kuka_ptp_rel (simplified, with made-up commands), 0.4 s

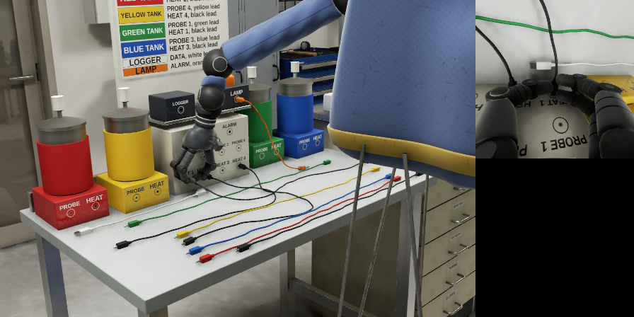R joints 80 39 -109 89 -50 -11 56, 851 -214 43, 22 16 -96, 13 97 19, 4, tips 0 -15 159, 15 11 161, -15 13 161. Torso joints 856. Base. Camera -270 896 575, 62 -73 -28, -77 -64 -3

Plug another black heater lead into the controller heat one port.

PTP_REL {A1 -0.01, A2 0.11, A3 0.03, A4 0.35, A5 -0.05, A6 -0.21, A7 0.16}
GRIP(0.0)
SET_thumb({thumb_x 0.0, thumb_y -1.1, thumb_z 1.1})
SET_index({index_x 0.0, index_y 2.0, index_z 0.8})
SET_middle({middle_x 0.0, middle_y 1.2, middle_z 0.8})
